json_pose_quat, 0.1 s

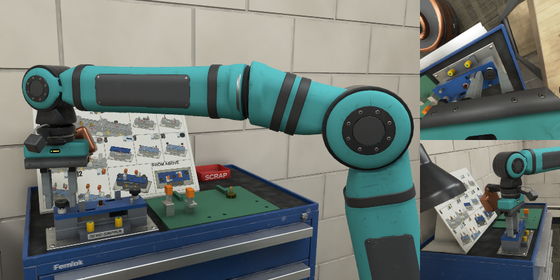R 591 430 75, 0 0 -100, 41 91 0, 33. Camera -133 594 323, 79 -58 -18, -59 -81 1
{"arm": {"position": [0.591, 0.430, 0.075], "rotation": [0.002, -0.211, -0.978, 0.000], "gripper": 0.033}}

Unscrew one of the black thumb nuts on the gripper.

{"arm": {"position": [0.591, 0.430, 0.076], "rotation": [0.002, -0.466, -0.885, 0.000]}}
